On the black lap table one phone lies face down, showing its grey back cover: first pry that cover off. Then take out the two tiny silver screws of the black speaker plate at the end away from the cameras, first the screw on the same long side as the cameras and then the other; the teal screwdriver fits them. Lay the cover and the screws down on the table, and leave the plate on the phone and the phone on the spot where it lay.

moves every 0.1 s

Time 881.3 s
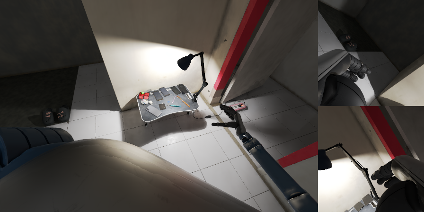C550 R609691389422526557551474582136t521485675i530648677m506649678r482650673l460647646e635640231 L411704337532525591595491469136t521515675i530352677m506351678r482350673l460353646e387625192

R500499500 L500499500
Li499500500m500502500
Li497500500m500527498r500515502l500503502
Li494500500m501562479r501559491l502532509
R499498499 Li493500499m502575446r502582458l508576494
Lm502551441r503566425l510583453
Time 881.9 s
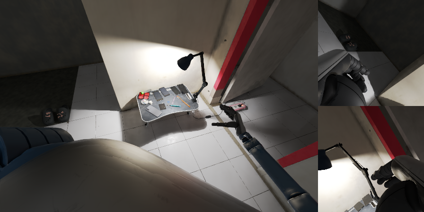C550 R609691389422526557551474582136t521485675i530648677m506649678r482650673l460647646e635640231 L411704337532525591595491470108t521516675i524353677m507419650r483416657l464397654e387625192

Lm502519461r502527438l507549436
Lr501504470l501511454
Lm501501491l499497484
Lr501500497l501500497
Rt510505502i500505498m500501500 Ll501500497
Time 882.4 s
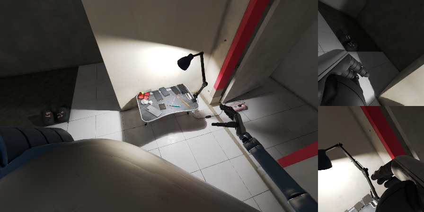C550 R608691389422526557551474582136t521485675i530648677m506649678r482650673l460647646e635640231 L411704337532525591595491470097t521516675i522357678m509438607r486443595l469445589e387625192

Rt552537501i502521490m500513498r500506498l500501499 Lr500500499l501500497
Rt581580481i505540476m500532493r498517494l496506496
Rt566613452i507547466m500548483r495541479l491515490 Ll500499498
Rt508617435i506532474m501549472r494540477l486526478
Rt472581451m501525482r495531476l488522480
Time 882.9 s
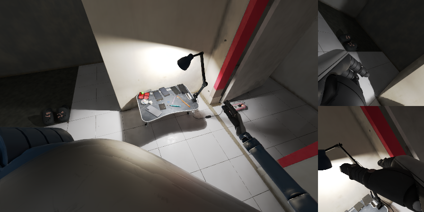C550 R609691389422526557551474582069t611609629i537695648m506703659r477691653l451661636e635640231 L411704337532525591595491470097t521516675i522357678m509438606r486443594l469444585e387625192

Rt474535478i501507493m500513488r498513488l493511488
Rt488508496i501505494m500502498
Rt497493510i502493506m500459526r501483515l499499500
Rt490483520i503480517m501379521r504421532l503465519
Rt479476522i504474518m501354459r509364493l516406508
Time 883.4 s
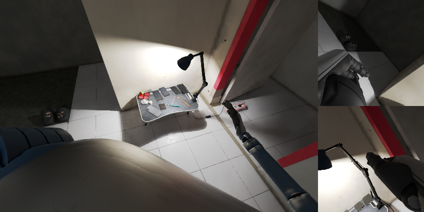C550 R608691389422526557551474582011t579636619i539684657m507652680r477670665l446659637e635640231 L411704337532525591595491470097t521516675i522357678m509438606r486443594l469444585e387625192

Rt467476515i502477513m501403417r509382430l523391459
Rt476484507i501488506r507444415l515432432
Rt487494502i501497501r501492453l508485448
R500499500t499497500i501501499m500500491r500501487l503501484
Rt500498500i500502498m500502493r500501496l501502494 Li500499500
